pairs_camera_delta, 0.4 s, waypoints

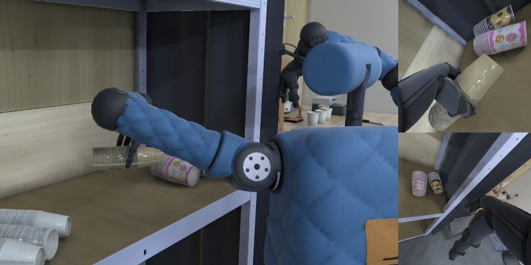R 267 -95 1378, -3 98 20, -20 -20 96, 96, tips 17 -13 122, 29 106 124, 6 107 125, -18 107 121. L -221 84 1430, -26 95 19, 18 24 -95, 59, tips 17 -7 124, 27 -81 124, 6 -83 124, -16 -85 121. Camera 481, 3 -98 -19

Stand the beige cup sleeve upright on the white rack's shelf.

R: position x=+1 y=-35 z=-6 rotation rx=+0.1 ry=+0.0 rz=+0.0 | L: position x=+1 y=-35 z=-7 rotation rx=+0.1 ry=+0.0 rz=+0.1 grip=-15 thumb thumb_x=+1 thumb_y=-29 thumb_z=-4 index index_x=-1 index_y=+18 index_z=-3 middle middle_x=+0 middle_y=+10 middle_z=-2 ring ring_x=+0 ring_y=+4 ring_z=+0
